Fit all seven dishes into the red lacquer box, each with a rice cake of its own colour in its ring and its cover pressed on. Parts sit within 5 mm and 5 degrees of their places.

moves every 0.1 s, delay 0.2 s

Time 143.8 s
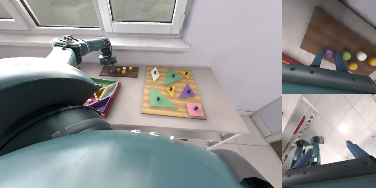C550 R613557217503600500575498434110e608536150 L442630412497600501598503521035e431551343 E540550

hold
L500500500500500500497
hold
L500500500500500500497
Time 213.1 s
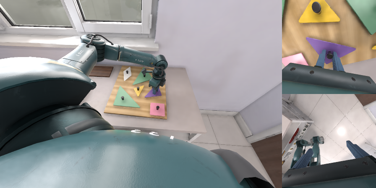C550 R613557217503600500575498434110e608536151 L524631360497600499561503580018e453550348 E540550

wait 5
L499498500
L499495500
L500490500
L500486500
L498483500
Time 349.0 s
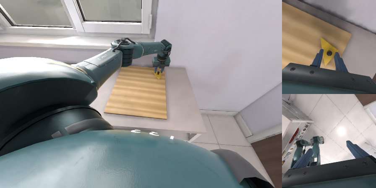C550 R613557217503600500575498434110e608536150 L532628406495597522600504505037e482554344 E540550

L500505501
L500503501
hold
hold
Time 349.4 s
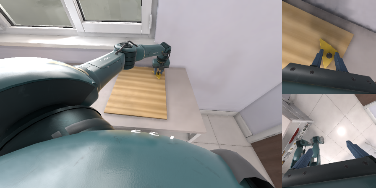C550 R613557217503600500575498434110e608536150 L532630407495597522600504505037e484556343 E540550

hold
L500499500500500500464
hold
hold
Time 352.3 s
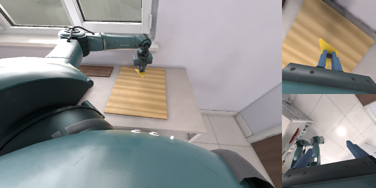C550 R613557217503600500575498434110e608536150 L497614392492597522597503524016e433544344 E540550

L462495486499494500500
L461494486500494500500
L461495486500495500500
L461497486499495500500
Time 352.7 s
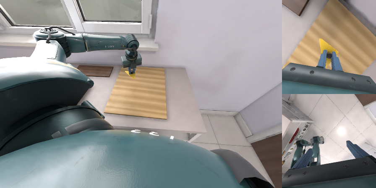C550 R613557217503600500575498434110e608536150 L480612385489597521594503533016e418542337 E540550

L460498486499494500500
L460499486500494500500
L461499487500494500500
L462498487500494500500
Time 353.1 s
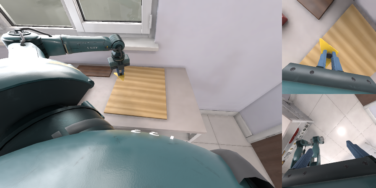C550 R613557217503600500575498434110e608536150 L463611379488597519591503541016e404541326 E540550

L461498486500494501500e477498472
Re500501500 L460499485500494501500e478499469
L462499485499494500500
L463500484499495500500
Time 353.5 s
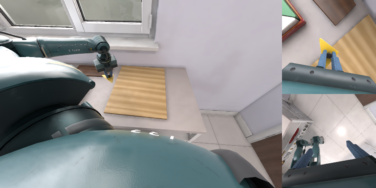C550 R613557217503600500575498434110e609536151 L445609373486597519587503549016e394539314 E540550

L462501484500494500500
L462500485500494500500
L462500485500494500500e488498469
L461500485500494501500e489499468
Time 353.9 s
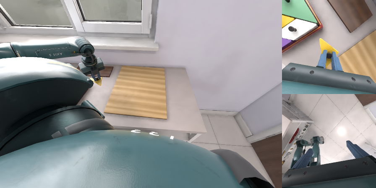C550 R613557217503600500575498434110e608536151 L429610366485597517583503556016e387537300 E540550

L462501484500494501500e491498469
L463501484500494500500e493497470
L462501485500495500500e495497472
L462500486500495500500e496497473
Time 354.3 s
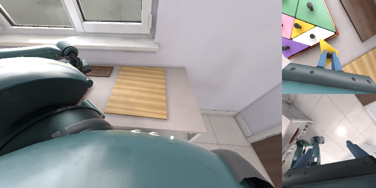C550 R613558217503600500575498434110e608535150 L412611359483597516577504564016e383537286 E540550

L462499485500494500500e497497473
L463499484500494500500e498497474
Re501503501 L463500484500494500500e499498478
L463500485500494501500e500499480
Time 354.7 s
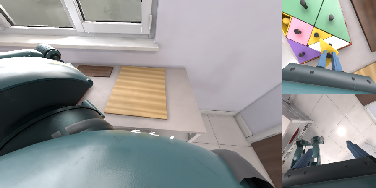C550 R613558217503600500575498434110e608535150 L395611353482597514571503570016e382535274 E540550

L463499485500494501500e501499482
Re500499500 L463499485500494500500e501499484
L463500485500495500500e501500486
Re498495498 L463502485500495500500e501501488
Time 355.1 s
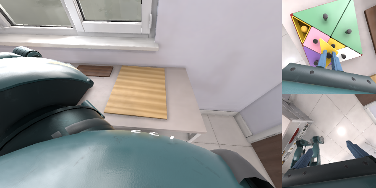C550 R613557217503600500575498434110e609536151 L381609347480597513566503575016e382534268 E540550

L463502485500494501500e501503490
Re499498499 L465500487500494500500e501502493
L469501489500495500500e500503497
L473502491500496500500e500503498
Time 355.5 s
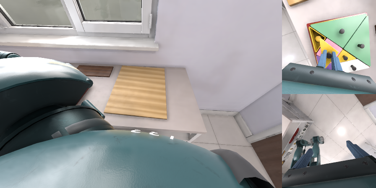C550 R613557217503600500575498434110e609536151 L365610340479597511559503581016e382535262 E540550

L480505493500497501500
L487507496
L495508498
L499509500
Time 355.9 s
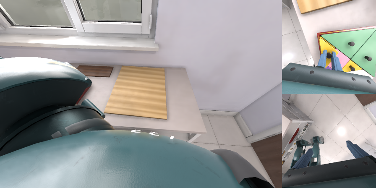C550 R613558217503600500575498434110e608536150 L352612336479597510554503584016e382537261 E540550

L500509501
L500509501
L500508501
L500507500
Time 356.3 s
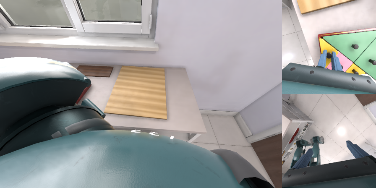C550 R613558217503600500575498434110e608536150 L352616336478597510554504584016e382538262 E540550

L499505500
L499503499
hold
L500500500
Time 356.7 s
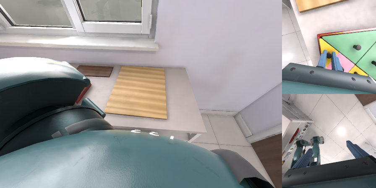C550 R613558217503600500575498434110e608536150 L351619336478597510554504584016e382539262 E540550

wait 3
L501501500
hold
L501502500
L500503500500499499500
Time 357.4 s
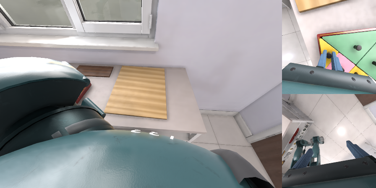C550 R613558217503600500575498434110e608536150 L352620336478597510554504584016e382539262 E540550

L500503501
L500502501500500500500
hold
hold
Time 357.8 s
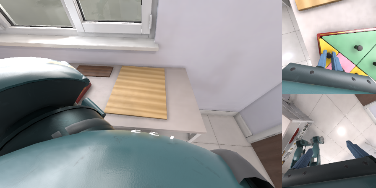C550 R613558217503600500575498434110e608536150 L352621336479597509553503585016e382540263 E540550

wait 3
L500501500
L500502499
hold
hold
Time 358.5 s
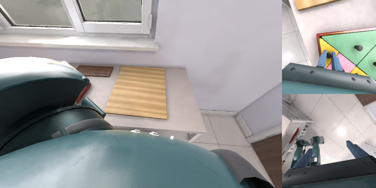C550 R613558217503600500575498434110e608536150 L352621336479597510553503585016e382540263 E540550

L499501500
L499502500
L500503500
L500503499
L500504499
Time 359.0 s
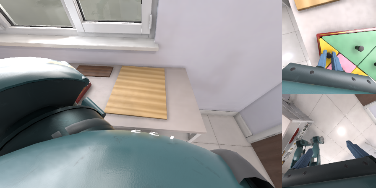C550 R613558217503600500575498434110e608536150 L351622336479597510553503585016e382540263 E540550

L501506499e500506499
Re501502501 L501508499
L501510499
L501512499
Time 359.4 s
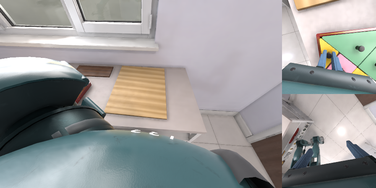C550 R613557217503600500575498434110e608536151 L351622336478597510553503585016e382541263 E540550

L501515499
L501517499
L501518499
L501519499
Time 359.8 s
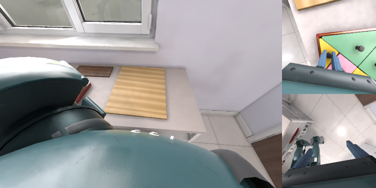C550 R613558217503600501575498434110e608536151 L351622337477597511553503585017e381541264 E540550

L500520499
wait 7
L500519499
L500518499
L500516499
L501513499
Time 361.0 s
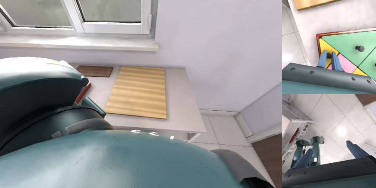C550 R613558217502600501575499434110e608536151 L350622337477597511553503585016e381541264 E540550

L501511499
L501508499
L500506499
L500503499
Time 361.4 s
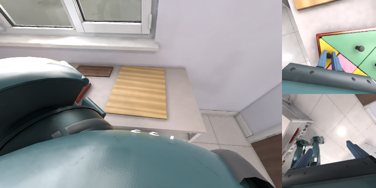C550 R613557217503600500575498434110e608536151 L351622336478597511553503585016e382541263 E540550

L500501499e500503500
L500498499
L500496499
L500495499
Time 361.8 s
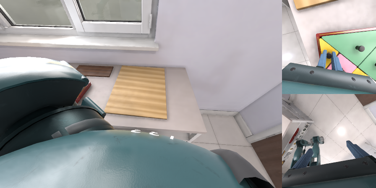C550 R613557217503600500575498434110e609536151 L352622336479597510553503585016e382541263 E540550

L500496499
hold
hold
hold
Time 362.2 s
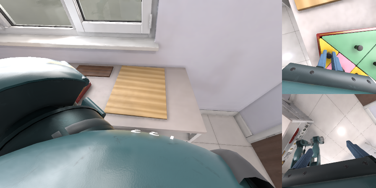C550 R613557217503600500575498434110e609536151 L352620336479597510553503585016e382540262 E540550

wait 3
L500500500
L500501500
L500502500
L500502499
L500503499
L501503499
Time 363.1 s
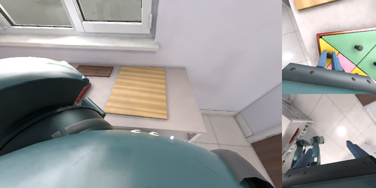C550 R613557217503600500575498434110e609536151 L352621336479597510553503585016e382540263 E540550

L500502499
L500501500
hold
hold
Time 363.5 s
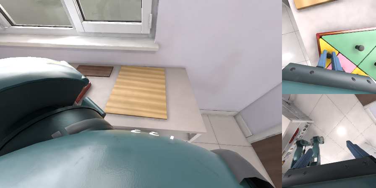C550 R613557217503600500575498434110e609536151 L352622336479597510553503585016e382541263 E540550

hold
L500501500
hold
hold
hold
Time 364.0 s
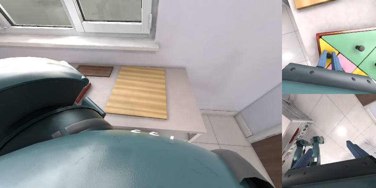C550 R613557217503600500575498434110e609536151 L352622336479597510553503585016e382541263 E540550

hold
L500500500500500500520
L500499500
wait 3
L500498500
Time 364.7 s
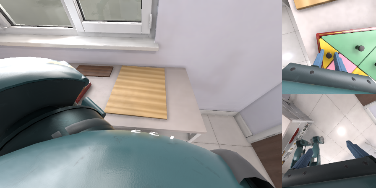C550 R613557217503600500575498434110e609536151 L352622336479597510553503585036e382541263 E540550

L499495500
L500489499
L501484499
L501482499e501494496
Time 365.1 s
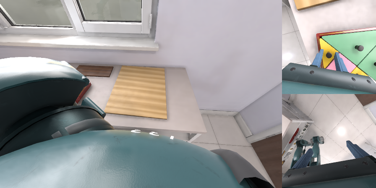C550 R613557217503600500575498434110e609536151 L352620336479597510553503585036e382539262 E540550

L500482500e501495495
L501482501e500494499
L505481502499499499540e500492501
L512480503499499498540e500491502
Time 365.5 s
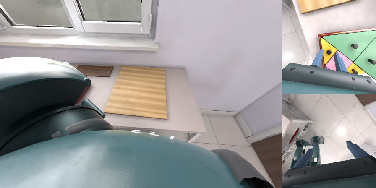C550 R613557217503600500575498434110e608536151 L352612336479597510553503585036e382536261 E540550

L518480504499499498540e501491499
L523479503498498497540
L526479503498497497534
L526480505498497497500
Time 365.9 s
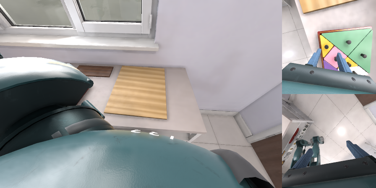C550 R613557217503600500575498434110e609536151 L357605337481598508552503585056e383533261 E540550

L524479506498498496500
L524479505498498496500
L524479504498498496500e500495504
L525479504498498496500e500496505
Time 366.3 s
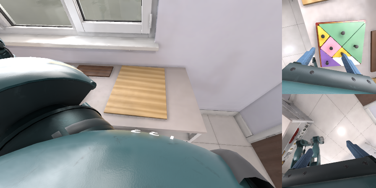C550 R613557217503600500575498434110e609536151 L369594339486599504549503587090e383527262 E540550

L525479504498498497500e500495506
L525479504498498497500
L524479505498498496500
L524480505498498496500
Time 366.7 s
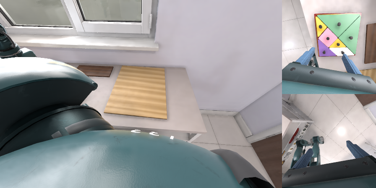C550 R613557217503600500575498434110e608536150 L380585341491600501546503589090e383525265 E540550

L523481505499498497500
L517486504499498498500
L510491503
L505495502500500499500
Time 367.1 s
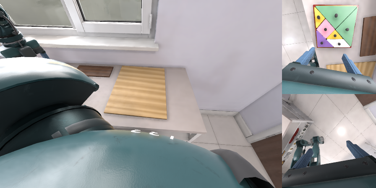C550 R613558217503600500575498434110e608536150 L390576343495600499543503590090e383523269 E540550

L502498501500500499500
L500499500
hold
hold
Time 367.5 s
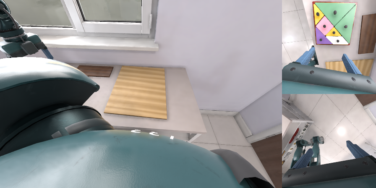C550 R613558217503600500575498434110e608536150 L392574344496600498543503590090e383523270 E540550

hold
hold
hold
hold
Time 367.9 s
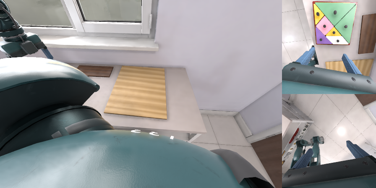C550 R613558217503600500575498434110e608536150 L392574343497600498543503590090e383523270 E540550

hold
hold
hold
hold
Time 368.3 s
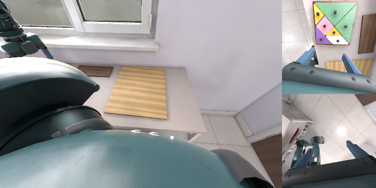C550 R613558217503600500575498434110e608536150 L392574343497600498543503590090e383523270 E540550

done
